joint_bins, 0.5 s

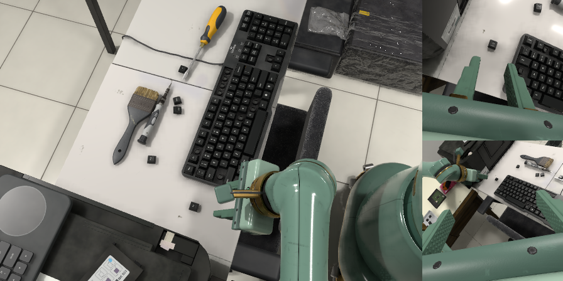R joints 128 45 -24 126 -109 116 17, 403 -134 393, 50 69 -52, 71 -67 -21, 110. L joints 130 56 -90 133 -142 107 52, 559 218 109, 55 4 -84, 14 -99 4, 34. Torso joints 83. Camera 512 395 851, 13 -35 -93, -95 -30 -2

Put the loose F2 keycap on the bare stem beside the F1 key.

128 128 128 128 128 128 128 255 118 104 115 105 112 139 148 78 128
